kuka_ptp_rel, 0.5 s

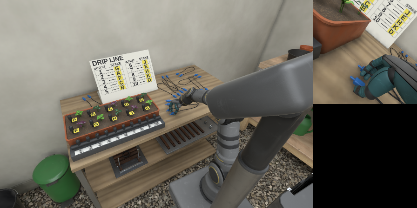R joints 6 13 -6 108 42 32 -46, 526 -19 849, -2 17 -98, 99 12 0, 24, tips 13 21 104, 17 58 105, 4 58 105. Torso joints 394. Base. Camera -146 396 1544, 71 -32 -63, -41 -91 0

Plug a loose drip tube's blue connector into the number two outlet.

PTP_REL {A1 0.17, A2 0.24, A3 0.22, A4 0.38, A5 0.63, A6 -0.49, A7 -0.74}
GRIP(24.4)
